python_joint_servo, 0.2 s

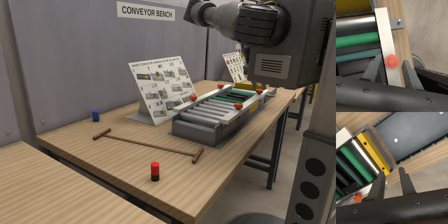R joints 127 51 -120 130 -76 17 -15, 410 -340 1047, 0 0 -100, 0 -100 0, 30. L joints 101 -12 -104 121 -48 -16 -56, 279 -152 962, -4 -46 -89, -100 8 0, 44. Torso joints 749. Base. Camera -357 888 1214, 76 -56 -33, -60 -80 1
right.servo_j([2.209, 0.898, -2.090, 2.274, -1.322, 0.289, -0.257])
right.gripper.move(0.030)
left.servo_j([1.760, -0.212, -1.817, 2.116, -0.838, -0.277, -0.972])
left.gripper.move(0.044)
torso.move(0.749)
base.move(0.000, 0.000, 0.000)

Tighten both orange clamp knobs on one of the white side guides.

right.servo_j([2.208, 0.896, -2.090, 2.273, -1.322, 0.289, -0.256])
left.servo_j([1.826, -0.165, -1.793, 2.148, -0.879, -0.183, -0.967])
